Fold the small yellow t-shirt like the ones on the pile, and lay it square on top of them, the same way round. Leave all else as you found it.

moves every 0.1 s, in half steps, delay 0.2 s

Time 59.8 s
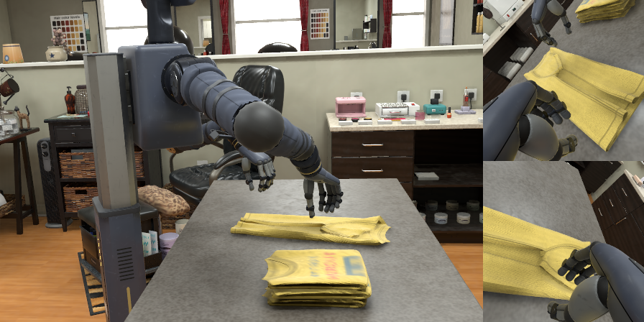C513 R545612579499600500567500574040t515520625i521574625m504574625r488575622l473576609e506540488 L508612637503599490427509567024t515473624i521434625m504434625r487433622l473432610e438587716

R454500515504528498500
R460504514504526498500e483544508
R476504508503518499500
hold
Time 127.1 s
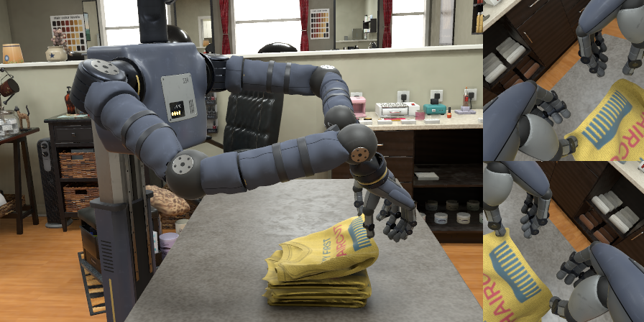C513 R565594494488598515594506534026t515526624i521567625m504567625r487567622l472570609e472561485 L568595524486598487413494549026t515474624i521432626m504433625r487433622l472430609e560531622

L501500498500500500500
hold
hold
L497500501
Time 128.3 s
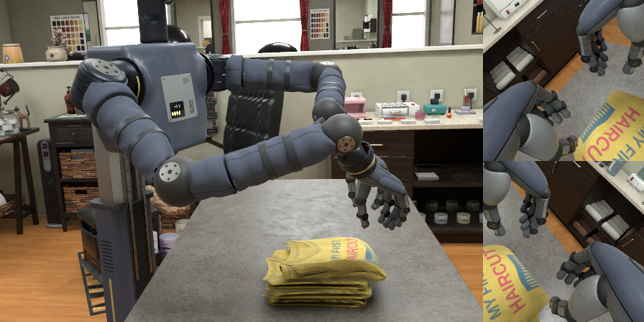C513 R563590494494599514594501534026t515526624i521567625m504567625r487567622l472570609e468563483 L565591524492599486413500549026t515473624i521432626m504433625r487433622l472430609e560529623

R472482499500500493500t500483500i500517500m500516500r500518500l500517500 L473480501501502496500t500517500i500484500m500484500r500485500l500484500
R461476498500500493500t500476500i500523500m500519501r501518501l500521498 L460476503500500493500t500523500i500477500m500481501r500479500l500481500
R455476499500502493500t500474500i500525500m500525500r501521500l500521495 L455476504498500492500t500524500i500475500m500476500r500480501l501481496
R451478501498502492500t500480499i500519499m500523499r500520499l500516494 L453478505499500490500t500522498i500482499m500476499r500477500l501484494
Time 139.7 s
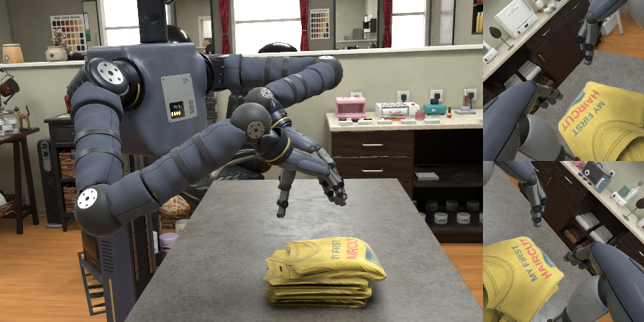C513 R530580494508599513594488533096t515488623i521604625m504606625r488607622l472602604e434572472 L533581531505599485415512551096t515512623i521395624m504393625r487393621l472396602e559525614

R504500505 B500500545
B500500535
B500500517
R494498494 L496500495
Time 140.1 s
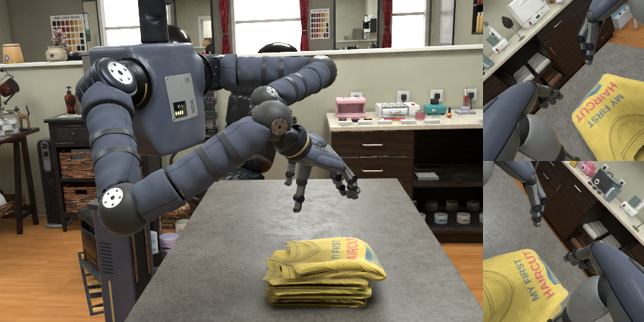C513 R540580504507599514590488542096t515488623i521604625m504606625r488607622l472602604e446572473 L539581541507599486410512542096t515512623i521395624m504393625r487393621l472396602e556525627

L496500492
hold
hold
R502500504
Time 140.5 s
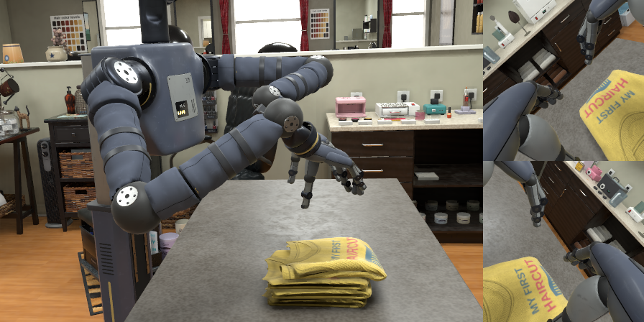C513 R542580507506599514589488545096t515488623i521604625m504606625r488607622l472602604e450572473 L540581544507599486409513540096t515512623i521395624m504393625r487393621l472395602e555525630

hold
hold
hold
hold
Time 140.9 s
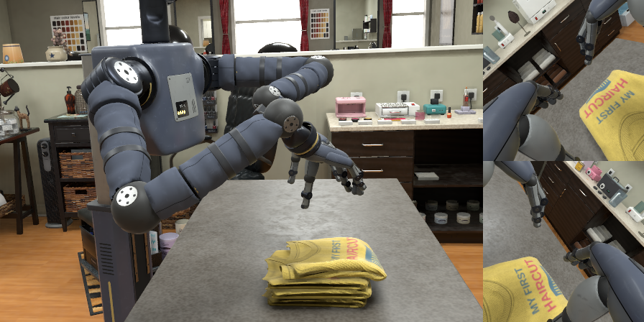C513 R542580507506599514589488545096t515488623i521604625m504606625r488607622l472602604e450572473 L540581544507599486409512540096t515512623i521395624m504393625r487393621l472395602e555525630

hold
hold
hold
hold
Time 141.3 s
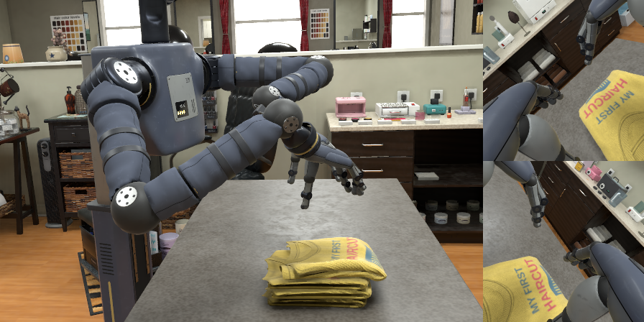C513 R542580507506599514589488545096t515488623i521604625m504606625r488607622l472602604e450572473 L540581544507599486409512540096t515512623i521395624m504393625r487393621l472395602e555525630

hold
hold
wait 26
R513502494500502507500t500511501i500494500m500493500r500493500l500494503 L518502488500502507500t500494501i500511501m500507500r500507500l500505503
R528506490500506514500t500517501i500489500m500488500r500488500l500489505 L536504474500506514500t500488501i500516501m500512500r500512500l500509505
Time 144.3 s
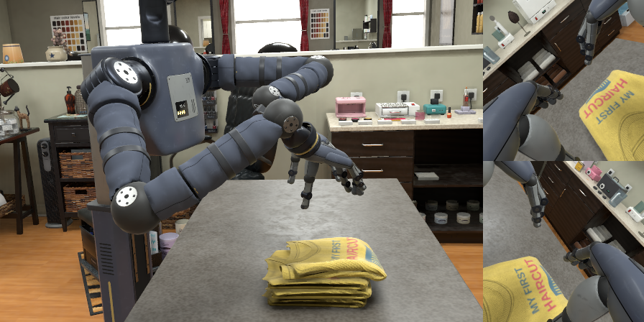C513 R542580507506599514589488545096t515488623i521604625m504606625r488607622l472602604e450572473 L540581544507599486409512540096t515512623i521395624m504393625r487393621l472395602e555525630

R539512487501508520500t500515501i500488500m500488500r500488500l500490504 L551508466501508520500t500488501i500514500m500512500r500512500l500509504
R544516488502510523500t500505500i500495500m500488500r500488500 L556514462502510523500t500488500i500505500m500512500r500512500l500510504
R546518485501510524500t500503500i500495500m500495500r500495500 L557516461501510524500t500495500i500503500m500505500r500505500e500504500
R544522484500510526500i500499500m500499500r500496500 L557520461500510526500m500501500r500504500
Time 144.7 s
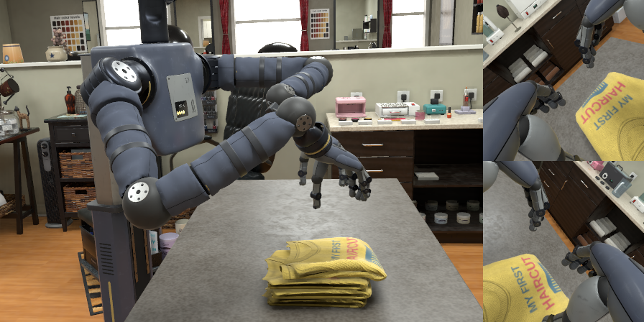C513 R546582505498599515591496541076t515503624i521593625m504595625r488595622l473590609e456570474 L546582539498599486410504543079t515501624i521410625m504405625r487405621l472404607e555526632

R543526485500510526500t500507500i500497500m500501500 L555522467500510526500t500495500i500504500m500501500
R543530485500510526500t500501500m500497500 L553528475500508526500t500498500i500501500m500503500
R541534484501506524500t500504500i500496500m500498500 L550532482501504524500t500495500i500502500m500502500
R539538485500502522500t500498500i500499500m500498500 L548536486502502523500t500501500i500498500m500501500
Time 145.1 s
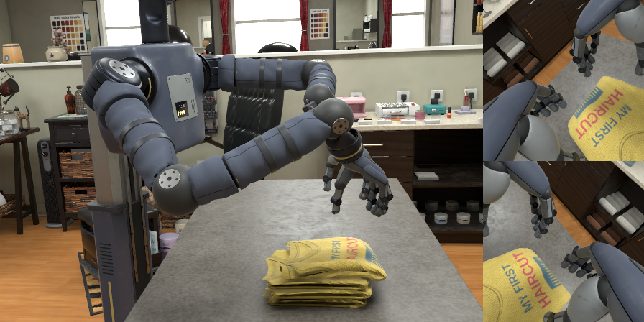C513 R555586502480597516593513535068t515507624i521589625m504590625r488589622l473586610e470565478 L557586531478597488414487549068t515495624i521413625m504410625r487412621l472410609e555528630

R537542488501500520500t500498500 L539542487501500520500t500501500
R534544489501500517500 L531546489500500519500
R530542491502500516500 L523544494501500517500
R523536494501500513500 L518538498503500514500
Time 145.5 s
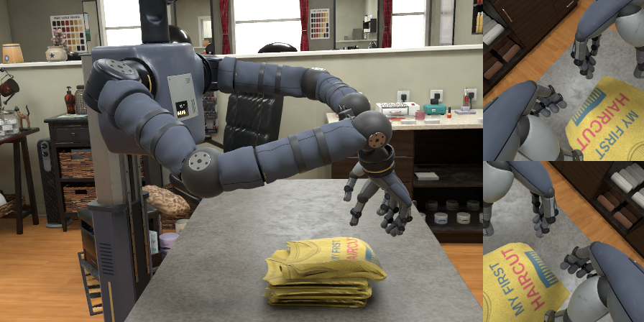C513 R562593499466592518590528533064t515508624i521586625m504588625r488588622l473586610e482559485 L566592528463592490419473551065t515493624i521413625m504412625r487412621l472410609e554534626

R514520497500500507500 L510522499
hold
R498500499
hold
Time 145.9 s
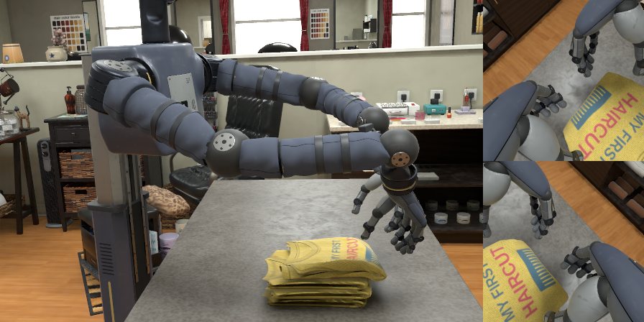C513 R568602498455587519586537533066t515507624i521587625m504588625r488588622l473586610e492552492 L571601527452587491423462551066t515493624i521412625m504412625r487412621l472410609e552539621

L500500500
hold
L503500499
L503500499
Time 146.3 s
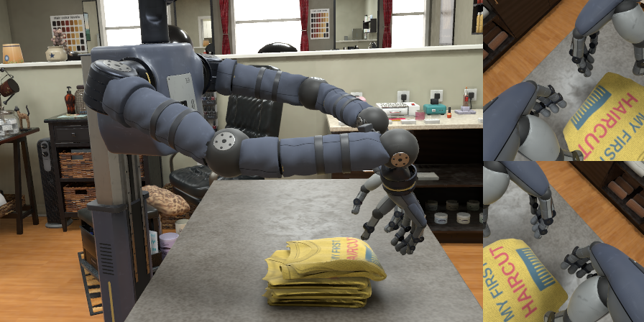C513 R568602498455587519587537533066t515507624i521587625m504588625r488588622l473586610e492552492 L570601527453588491422463551066t515494624i521412625m504412625r487412621l472410609e552539621

hold
hold
hold
R499508502 L500510500499498504500e498500499
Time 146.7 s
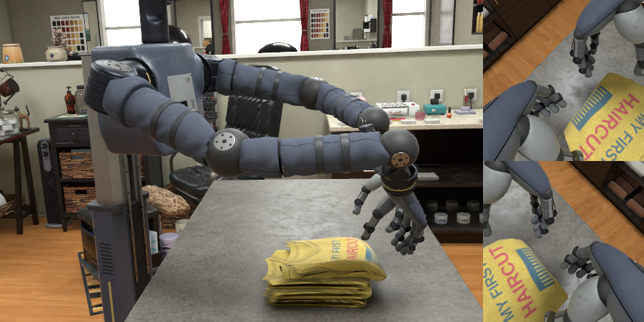C513 R568602498455587519587537533066t515507624i521587625m504588625r488588622l473586610e492552492 L571601527453588491422463551066t515494624i521412625m504412625r487412621l472410609e552539621

R499516502 L500518500500498507500
R499522502 L500526500500500507500
R499524502 L500528500500500507500
R499528502 L500530500501500510500
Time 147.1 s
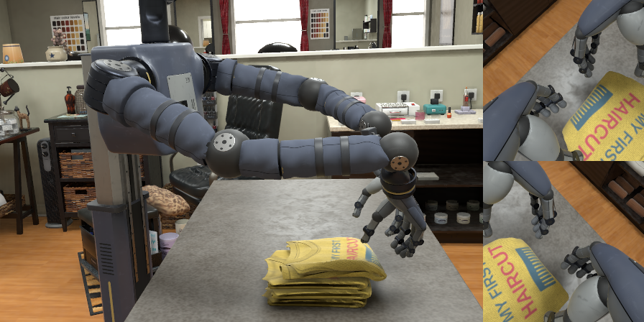C513 R568604498455587519587537533066t515507624i521587625m504588625r488588622l473586610e492553493 L571604527450586491423460550066t515494624i521412625m504412625r487412621l472410609e551540620

R497530501 L500532500501500510500
R497528501 L500530500500500507500
R496528502 L497530501
R493526503 L494528501502500501500
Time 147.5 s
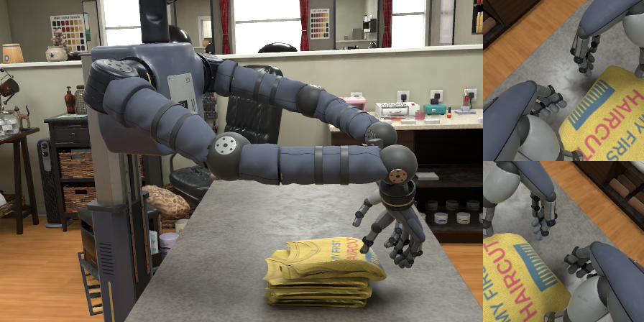C513 R567609498455587519587537533066t515507624i521587625m504588625r488588622l473586610e492555494 L571609527445583491426455550066t515494624i521412625m504412625r487412621l472410609e550544618

R493526503 L494528501
R494522501 L492524502
R494518501 L492520502
R496510499 L496510502
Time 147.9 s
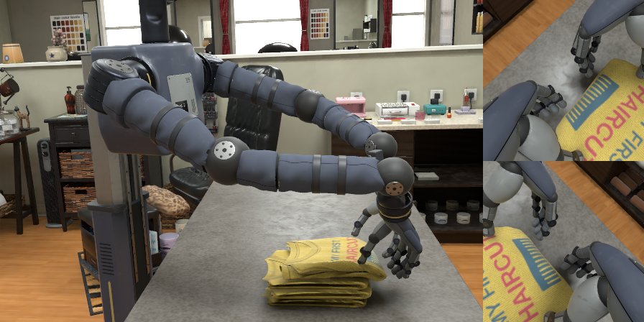C513 R566615498455587519587537533066t515507624i521587625m504588625r488588622l473586610e491557495 L570616527443582492427454550066t515494624i521412625m504412625r487412621l472410609e548548616

R497504501 L499504502
L500500500
hold
hold
hold
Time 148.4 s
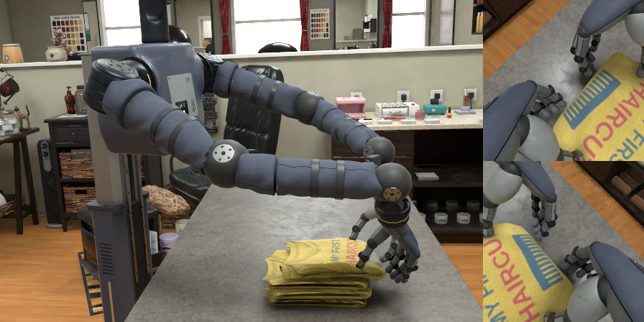C513 R565617499455587519587537533066t515507624i521587625m504588625r488588622l473586610e490558495 L569618527443582492427454550066t515494624i521412625m504412625r487412621l472410609e548549616

Rt500499500
L498498499
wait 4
R500498500t500505500i500495500m500495500r500495500l499499499 L499498502t500495500i500506500m500505500r500505500l500506500
R500496500l499499499 L499494502
R498494499t500505500i500495500m500495500r500495500l499501499 L500492500t500495500i500505500m500505500r500505500l500505500
R498494499t500505500i500495500m500495500r500495500l499503498 L500494500t500496500i500505500m500505500r500505500l500505500
R497496501i500495500m500495500r500495500l499503498 L498494499t500496500i500505500m500505500r500505500l500506500
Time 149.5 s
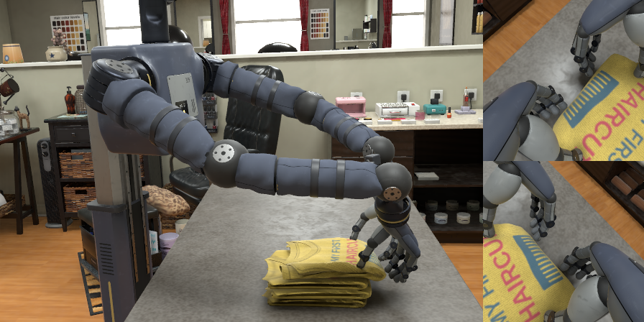C513 R566617498455587519587537533062t515508624i521584625m504585625r488585622l473584611e490558495 L569618527443582492427454550061t515491624i521416625m504415625r487415621l472415609e548549617

R497496501t500504500i500495500m500495500r500495500l499505498 L497494501t500496500i500505500m500505500r500505500l500505500
R497496501t500504500i500495500m500495500r500495500l499508498 L497494501t500496500i500505500m500505500r500505500l500505500
R498496499t500504500i500495500m500495500r500495500 L497494501t500496500i500505500m500505500r500505500l500506500
R498496499t500504500i500495500m500495500r500495500 L497494501t500496500i500505500m500505500r500505500l500506500
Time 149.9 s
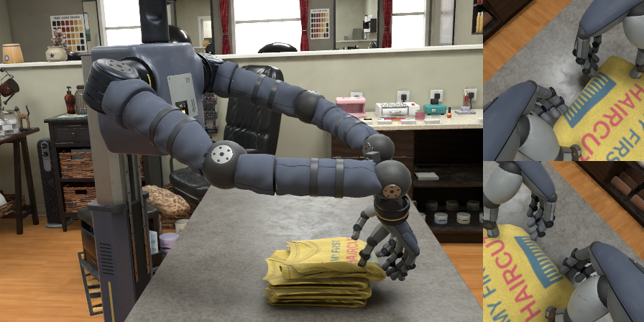C513 R565616498455587519587537533050t515513624i521578625m504579625r488579622l473582611e489559494 L568617527443582492427454550049t515486624i521422625m504421625r487421622l472422609e548548617

R498494499t500504500i500495500m500495500r500495500 L497494501t500496500i500504500m500505500r500505500l500505500
R498494499t499504500i500495500m500495500r500495500 L498494499t500496500i500505500m500505500r500505500l501505500
R497496501t499504500i500495500m500495500r500495500 L498494499t500496500i500504500m500505500r500505500l501505500
Rt500504500i500495500m500495500r500495500 Lt500495500i500505500m500505500r500505500l500505500
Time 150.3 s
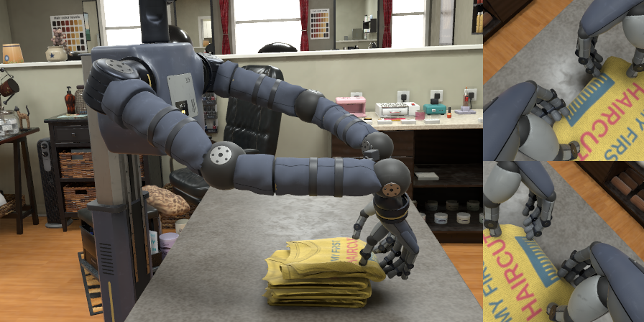C513 R565615498455587519587537533038t516518624i521571625m504572625r488572622l472590609e489559493 L568615527443582492427454550037t515481624i521429625m504429625r487428622l472429609e548548617

R500498500t500504500i500495500m500495500r500495500 Lt500495500i500505500m500505500r500505500l500505500
Rt500504500i500495500m500495500r500495500 Lt500495500i500505500m500505500r500505500l500505500
Rt500504500i500495500m500495500r500495500 Lt500495500i500505500m500505500r500505500l500505500
Rt500505500i500495500m500495500r500495500 Lt499495500i500505500m500505500r500505500l500505500
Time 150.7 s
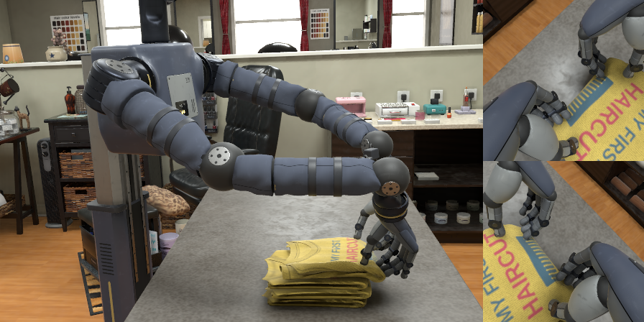C513 R564615498455587519587537533027t515523624i521564625m504565625r488565622l472590609e489559493 L568614527443582492427454550025t515475624i521435625m504435625r487435622l472436609e549547618

Rt500505500i500494500m500495500r500495500 Lt499495500i500505500m500505500r500505500l500505500
Rt500505500i500494500m500495500r500495500 Lt500495500i500505500m500505500r500505500l500505500
Rt500505500i500494500m500495500r500495500 Lt500495500i500505500m500505500r500505500l500505500
Rt500505500i500494500m500495500r500494500 Lt500495500i500505500m500505500r500505500l500505500
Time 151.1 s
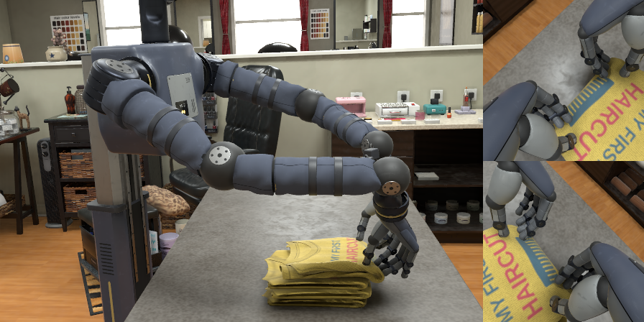C513 R565614498455587519587537533015t515529625i521558626m504559625r488559622l472590609e489559493 L568615527443582492427454550013t515469624i521442625m504441625r487441622l472442609e549547618

Rt500505500i500494499m500495500r500494500 Lt500495500i500506500m500505500r500505500l500505500
Rt500505500i500494499m500494500r500494500 Lt500495500i500506499m500505500r500505500
Rt500506500m500494500r500495499 Lt500494500i500506499m500506500r500505500
Rt500507499 Lt500494500
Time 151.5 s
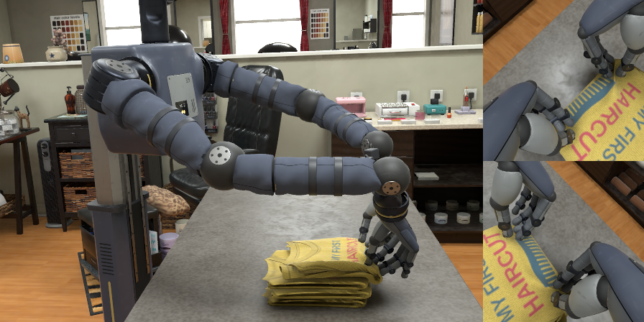C513 R565614498455587519587537533003t515534625i521551626m504553626r488552622l472590609e489559493 L568615527443582492427454550000t515463625i521447626m504448626r487448622l472449609e549547618

Rt500507498i500497499m500497498 Lt500493500
Rt500513496i500494497m500495497 Lt500492499
Rt501516495i499492497 Lt501492497i499505498m500502498
Rm501495498 Lt502486496i499507498m500504498
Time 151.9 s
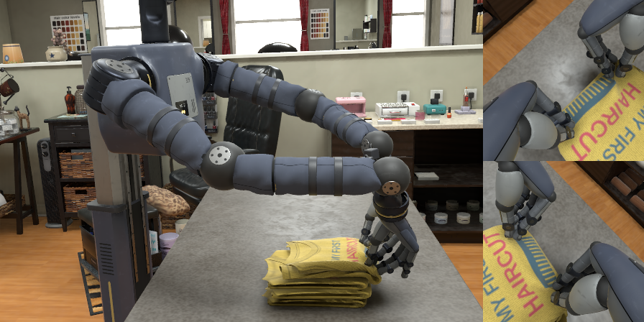C513 R565614498455587519587537533000t515534626i521549625m504549627r488547621l472590609e489559493 L568615527443582492427454550000t514461626i521451625m504452626r487452622l472451609e549547618

Lt502485495i499508497
hold
hold
hold
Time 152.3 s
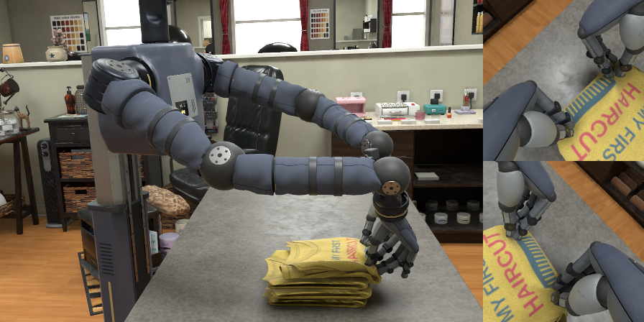C513 R565614498455587519587537533000t515534626i521549625m504549626r488547621l472590609e489559493 L568615527443582492427454550000t514458626i522450625m503453626r487453622l472451609e549547617

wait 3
Rt502524491i499488495m500493496l500499500 Lt501494498i499502500m500497500r499494501l498495502
Rt503531487i498484493m501491495 Lt501514501i500483503m499478503r499479503l496480503
Rl500499500 Lt501529501i501464502m500463500r497464501l500467501
Rl500498501 Lt501531500i500464500m501468499r500467499l502468498
Lt500525498i499476497m502483497r502481497
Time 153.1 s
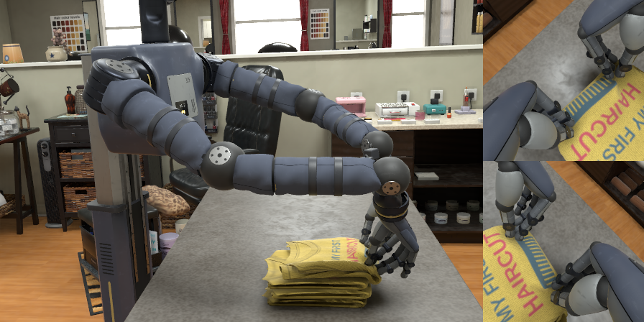C513 R565614498455587519587537533000t516534626i522548625m505549626r488547621l472589609e489559493 L568615527443582492427454550008t515464626i522443627m503439628r486438624l468437612e549547617

Li499488497m501491499r503492498l502491497
Rl501501500 Li500495498m500495499r501497499l501495498
hold
hold
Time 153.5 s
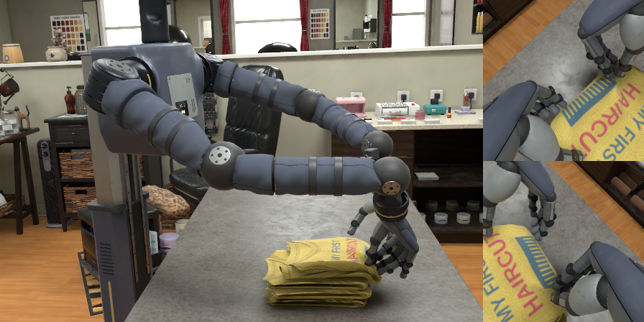C513 R565614498455587519587537533000t516534626i522548625m506549626r488547621l472587610e489559493 L568615527443582492427454550068t515494625i521411626m504412626r488411622l472412610e549547618

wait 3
R497496501498500499500 L500496500
R497490501499500497500 L500492500499500497500e504488505
R494486501501500496500 L500488500499498494500
R494482501499500494500 L500488500499500494500
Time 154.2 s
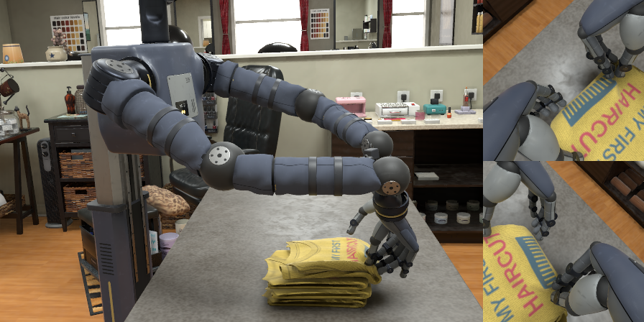C513 R565614498455588519587537533000t516534626i522548625m506549626r488547621l473588610e488559493 L568614527443582492427454550070t515495625i521410625m504410625r487410622l473412609e549547618

R496480499499500494500 L502486501499500494500
R500478500499500494500 L503484499500500493500
R497478501499500494500 L503484499500500493500
R494478501499500494500 L500484500499500494500
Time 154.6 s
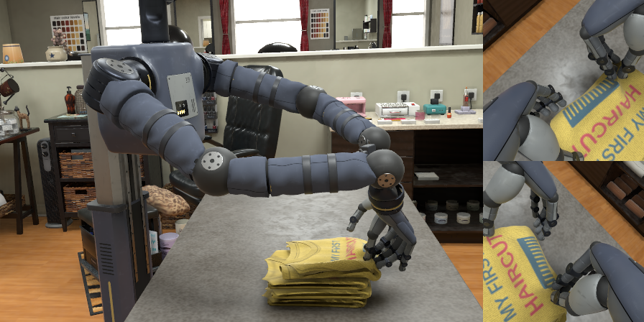C513 R564611498459589518588534533000t516534626i522548625m506549626r488547621l473588610e485561490 L568612527446584491425457550070t515495625i521410625m504410625r487410622l473412609e550545619

R494478501502500494500 L500482500498500492500
R494478501502500494500 L500482500498500492500
R497480501499500494500 L502484501500500493500
R497480501499500494500 L502488501501500496500
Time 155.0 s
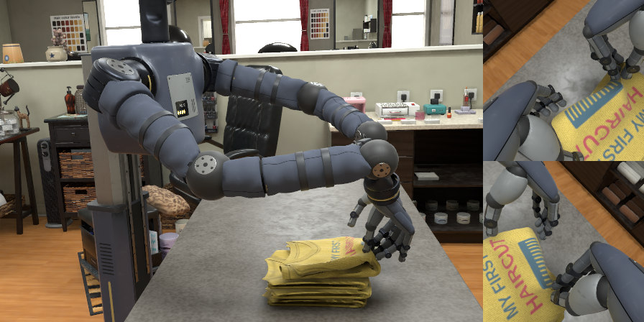C513 R563606498463591518590530533000t516535626i522548625m506549626r488547621l473588610e482562488 L568609527451587491422462550070t515495625i521410625m504410625r487410622l473412609e551543621

R497482501501500496500 L501488498499500494500
R496484499501500496500 L500488500
R497488501 L500492500499500497500
hold
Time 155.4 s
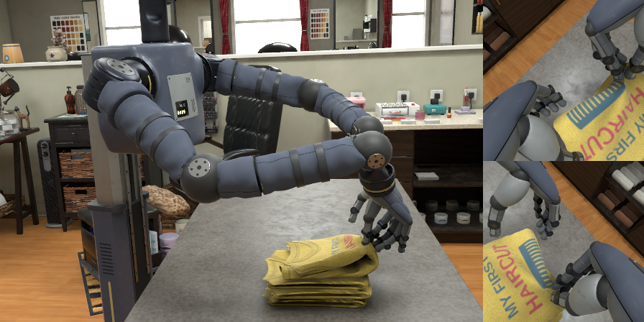C513 R563602498467593517591527532000t516535626i522549625m506549626r488547621l473588610e480563486 L569606527455589490421466550070t515495625i521410625m504410625r487410622l473412609e551541622

hold
hold
hold
hold
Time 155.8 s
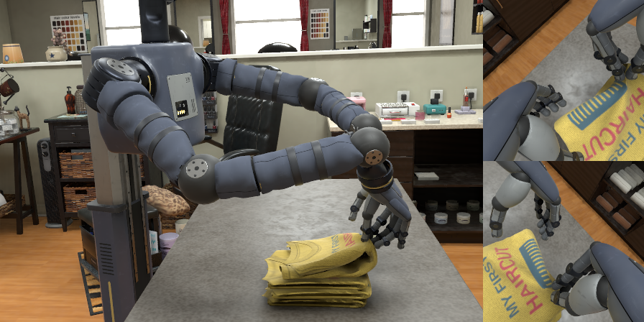C513 R563601499468593517591526532000t516535626i522549625m506549626r488547621l473588610e479563485 L569605527456589490420467550070t515495625i521410625m504410625r487410622l473412609e552540622

hold
L504504498500502500500t500495500i500505500m500505500r500505500l500502500
L507510493501504503500
L508514491501506506500t500495500i500505500m500505500r500505500l499501499
L509516494i500502500m500501500r500503500l499499499
L508518496501504503500t500489499i499506500m500503500l499498498
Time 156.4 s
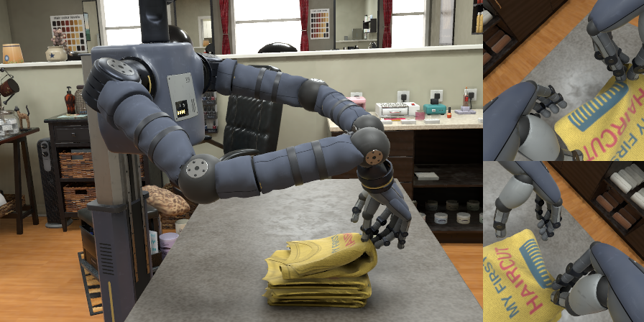C513 R563601499468593517591526532000t516535626i522549625m506549626r488547621l473588610e479563485 L570606526456589491421466551062t515492625i521414625m504414625r487414622l474416611e551541621

L502518497499506504500t500498500i500502500m500501500
L500518500t500491499i500506500m500504500
L496516502501502503500t500504500i500498500m500501500
L493516503i500498500
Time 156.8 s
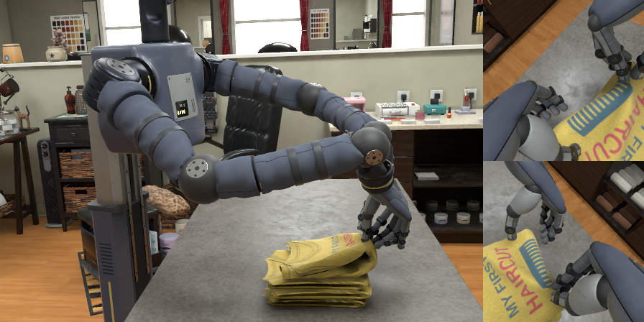C513 R563601499468593517591526533000t516535626i522549625m506549626r488547621l473588610e479563485 L571609525452588493424463554051t515484624i521419625m504417625r487417622l473417610e550544617

L492514502m500499500
L494510501
hold
Lt500501500
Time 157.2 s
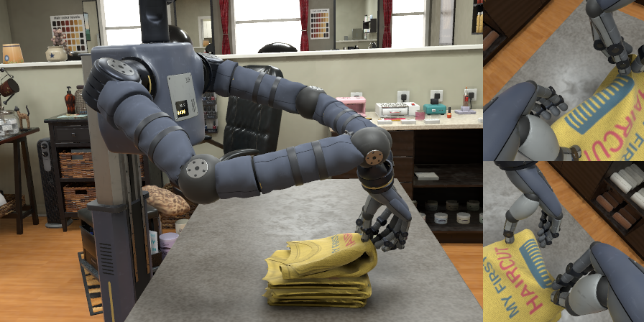C513 R563601499468593517591526533000t516535626i522549625m506549626r488547621l473588610e479563485 L570613526451587494426462555054t515487624i521418625m504418625r487417622l473415609e549546617

hold
Lt500495500i500504500m500504500r500504500l500505500
Li500505500m500505500r500505500l500506500
Lt500495500i500505500m500505500r500505500l500506500
Lt500496500i500505500m500505500r500505500l500506500
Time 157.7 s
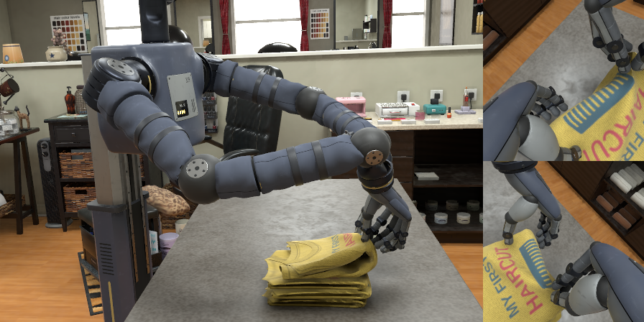C513 R563601499468593517591526533000t516535626i522549625m506549626r488547621l473588610e479563485 L570613526451587494425462555051t515486624i521420625m504420625r487419622l473418609e549546617

Lt500496500i500505500m500505500r500505500l500506500
Li500505500m500505500r500505500l500506500
Lt500496500i500505500m500505500r500505500l500505500
Lt500496500i500505500m500505500r500505500l500505500
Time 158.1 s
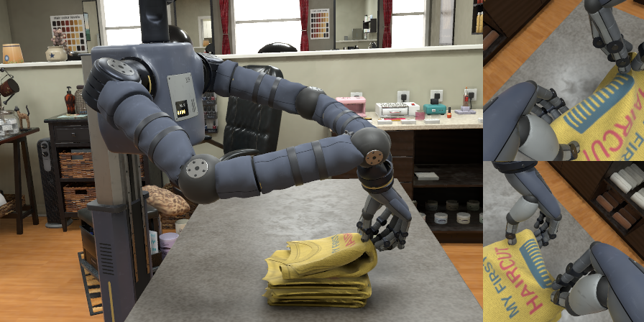C513 R563601499468593517591526533000t516535626i522549625m506549626r488547621l473588610e479563485 L570613526451587494425462555039t515481624i521427625m504427625r487426622l473426609e549546617

Lt500496500i500505500m500505500r500505500l500505500
Lt500496500i500505500m500505500r500505500l500505500
Lt500496500i500505500m500505500r500505500l500505500
Lt500496500i500505500m500505500r500505500l500505500
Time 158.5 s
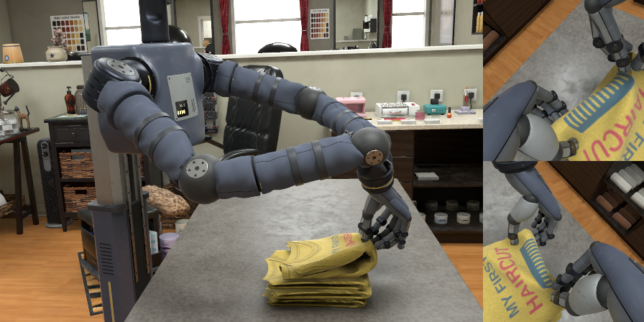C513 R563601499468593517591526533000t516535626i522549625m506549626r488547621l473588610e479563485 L570613526451587494425462555028t515476624i521433625m504433625r487432622l472433609e549546617

Lt500496500i500506500m500505500r500505500l500505500
Lt500495500i500506500m500505500r500505500l500505500
Lt500495500i500506500m500505500r500505500l500505500
Lt500495500i500506500m500505500r500505500l500505500
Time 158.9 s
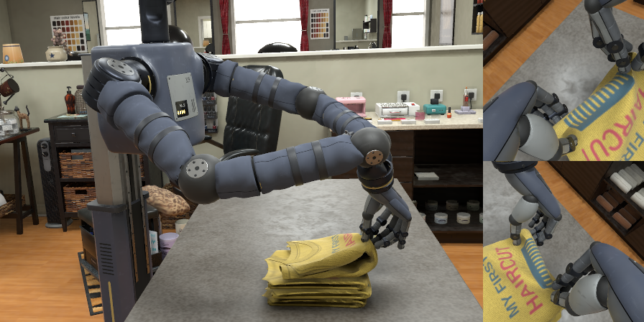C513 R563601499468593517591526533000t516535626i522549625m506549626r488547621l473588610e479563485 L570613526451587494425462555019t515472624i521439626m504439625r487438622l472439609e549546617

Lt500495500i500507500m500505500r500505500l500505500
Lt499494500i500507499m500505500r500505500l500505500
Lt499493500i500508498m500506500r500506500l500505500
Lt500493499m500506499r500506500l501504500
